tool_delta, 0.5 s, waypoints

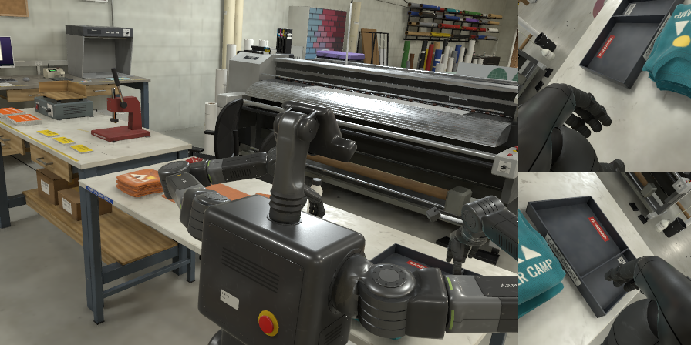R 534 569 1040, -1 100 -1, 28 1 96, 96, tips 15 -12 123, 21 105 124, 4 106 126, -13 107 121, -28 104 102. L 182 573 1286, 0 100 1, -94 0 -33, 42, tips 15 -18 124, 21 -75 125, 4 -76 125, -13 -75 122, -28 -78 109. Base. Camera 778, 2 31 95, 100 -6 0

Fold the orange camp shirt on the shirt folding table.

R501501500500500500500t500500500i500501500m500500500r500500500l500500500 L500500500500500501501t500500500i500499500m500499501r500500500l500500500 B509549500
